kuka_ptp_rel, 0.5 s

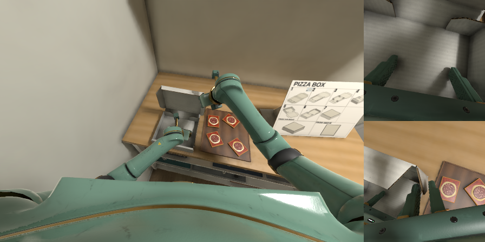R joints 35 17 -39 108 60 -115 61, 496 -91 1071, 48 16 -86, 38 -92 4, 17. L joints 12 7 -46 93 12 -78 61, 433 26 898, 58 -11 -80, -19 -98 0, 95. Torso joints 488. Base. Camera 96 4 1512, 55 3 -83, 5 -100 0

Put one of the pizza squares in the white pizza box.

R: PTP_REL {A1 0.86, A2 1.18, A3 0.91, A4 5.69, A5 6.61, A6 -8.15, A7 6.12}
R: GRIP(32.1)
L: PTP_REL {A1 0.02, A2 0.00, A3 -0.05, A4 -0.19, A5 -0.08, A6 0.19, A7 0.02}
L: GRIP(95.5)
SET_torso({t1 0.8})
